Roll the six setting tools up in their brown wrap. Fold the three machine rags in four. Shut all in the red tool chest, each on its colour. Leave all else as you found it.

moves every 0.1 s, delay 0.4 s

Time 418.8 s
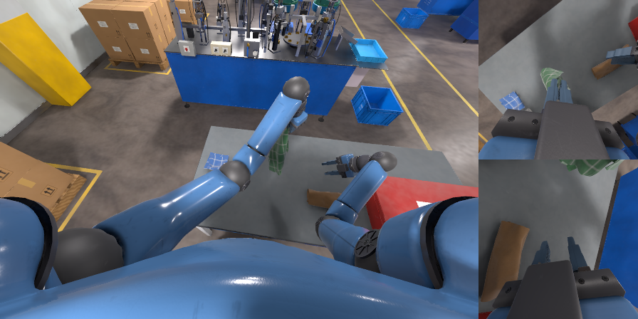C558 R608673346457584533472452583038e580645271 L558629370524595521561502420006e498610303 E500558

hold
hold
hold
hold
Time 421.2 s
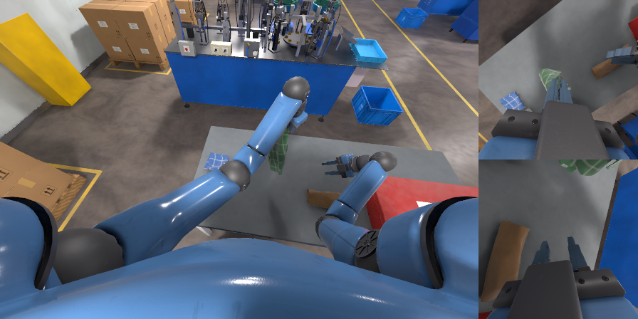C558 R608673346457584534472452583038e580645271 L558629370524595521561502420006e498610303 E500558

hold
R500499500499501501500
R499499500498502503500
R499499500498504506500
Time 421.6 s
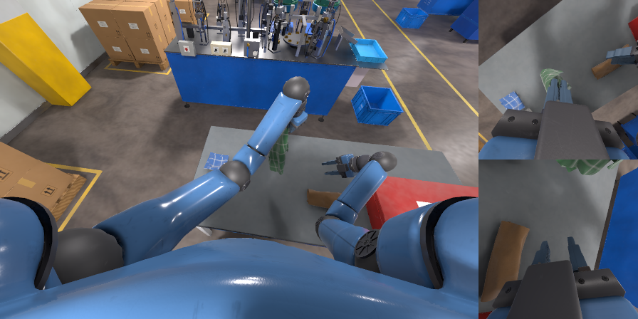C558 R608673346457584534472452583038e580645271 L558629370524595521561502420006e498610303 E500558

R498499501497507508500
R497499502497509510500
R496498502496510511500
R496497502496510512500
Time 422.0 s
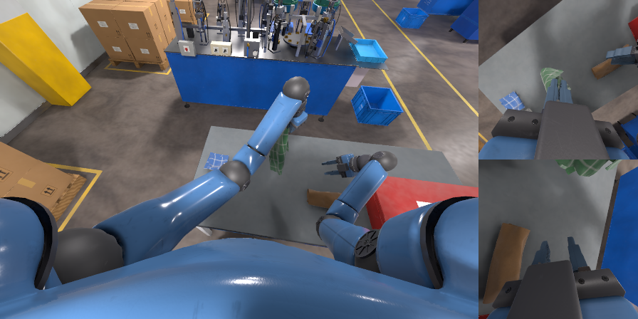C558 R607673346455583533476453585038e580645271 L558629370524595521561502420006e498610303 E500558

R495497504496509512500
R494497504495508512503
R493496504494508513500
R493496505494508514500
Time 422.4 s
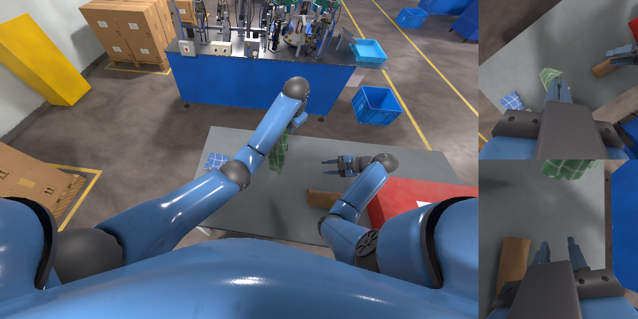C558 R606673347447577535495456590038e581645271 L558629370524595521561502420006e498610303 E500558

R493497506494507514500
R492496506494507514503
R491496506493507514495
R490495505492506514500
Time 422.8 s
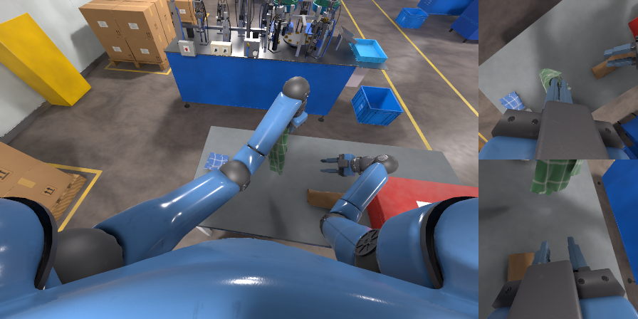C558 R603671349437569537515465592038e583644272 L558629370524595521561502420006e498610303 E500558

R490495505492505514500
R489496506493504514500
R487495507495501514500
R484493509498499515500
